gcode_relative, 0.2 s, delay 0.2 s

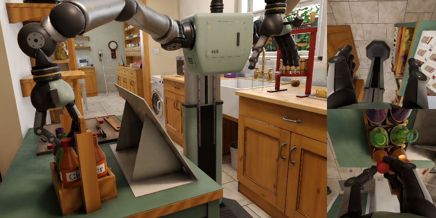R 530 -681 1030, -2 10 -99, -24 96 10, 24, tips 0 -18 144, 23 12 147, 0 23 149, -23 11 147. L 484 -41 1175, 0 0 -100, 0 -100 0, 126, tips 0 76 145, 23 -74 147, 0 -74 147, -23 -74 147. Base. Camera 1136 -601 1227, -93 27 -23, 29 96 -5

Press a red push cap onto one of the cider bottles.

T1 G91 G1 X-0.2 Y0.3 Z7.5 A0.0 B0.0 C0.0 S9.1
